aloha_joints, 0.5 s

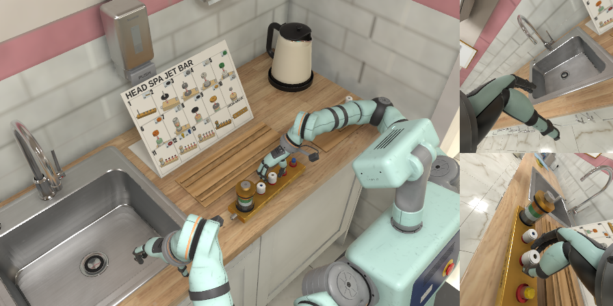R joints 87 48 -56 111 102 -81 42, 481 -5 56, -1 -1 -100, 47 88 -2, 32, tips 13 17 104, 20 62 105, 6 62 105. L joints 133 125 -77 115 136 -125 83, 356 478 272, 1 1 -100, -91 -42 -1, 81, tips 13 10 103, 18 -89 104, 3 -90 105. Torso joints 179. Base. Camera -88 690 1118, 50 -46 -73, -68 -73 -1
[2.315, 2.179, -1.338, 1.999, 2.378, -2.180, 1.451, 1.00, 0.013, 0.010, 0.103, 0.018, -0.089, 0.104, 0.003, -0.090, 0.105, 1.511, 0.844, -0.971, 1.938, 1.776, -1.407, 0.733, 0.40, 0.013, 0.017, 0.104, 0.020, 0.062, 0.105, 0.006, 0.062, 0.105, 0.179, 0.000, 0.000, 0.000]

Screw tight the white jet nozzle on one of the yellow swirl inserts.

[2.315, 2.179, -1.335, 1.999, 2.380, -2.184, 1.453, 1.00, 0.013, 0.010, 0.103, 0.018, -0.089, 0.104, 0.003, -0.090, 0.105, 1.529, 0.626, -0.887, 1.448, 2.551, -1.882, -0.425, 0.40, 0.013, 0.017, 0.104, 0.020, 0.062, 0.105, 0.006, 0.062, 0.105, 0.179, 0.000, 0.000, 0.000]
